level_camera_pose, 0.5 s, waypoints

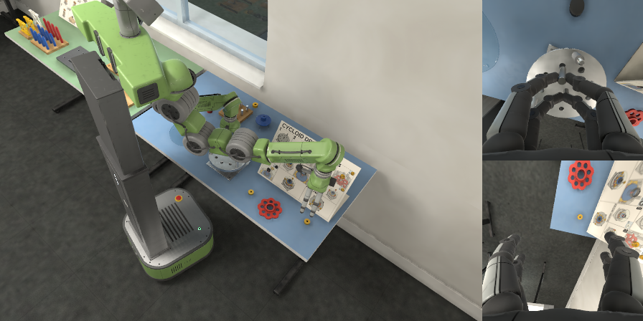R 309 1116 733, 0 100 0, 43 0 90, 126, tips 18 -74 147, 18 74 147, -18 74 147, -18 -74 147. L -7 1331 1193, 0 100 0, 94 0 -35, 7, tips 18 10 146, 18 -13 147, -18 -4 145, -18 6 145. Base. Camera 1462, 3 78 63, 100 -4 0
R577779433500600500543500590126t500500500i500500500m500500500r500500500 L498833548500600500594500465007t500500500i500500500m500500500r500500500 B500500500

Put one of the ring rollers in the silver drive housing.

L498834549500600500594500465000t500476487i500536478m500532478r500468479
